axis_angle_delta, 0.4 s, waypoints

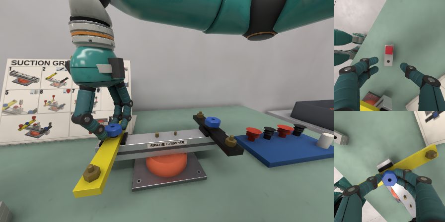R 433 -16 113, 1 0 -100, 74 -67 0, 26, tips 0 -23 145, 12 17 146, -12 22 146. L 382 179 102, 0 0 -100, 95 32 0, 48, tips 0 33 146, 12 -32 147, -12 -32 147. Base. Head -24 20. Camera 194 -38 226, 86 -38 -34, -41 -91 0

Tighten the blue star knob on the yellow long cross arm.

right position: -0.2 -0.1 0.1; rotation: 0.04 0.09 -1.00 5.0; gripper: 1.0; thumb: 0.0 2.4 -1.0; index: 0.0 -1.5 -0.6; middle: 0.0 -2.1 -0.8
left position: -0.1 0.0 0.0; gripper: 4.8; thumb: 0.0 0.0 0.0; index: 0.0 0.0 0.0; middle: 0.0 0.0 0.0
base: 0.0 0.0 0.0
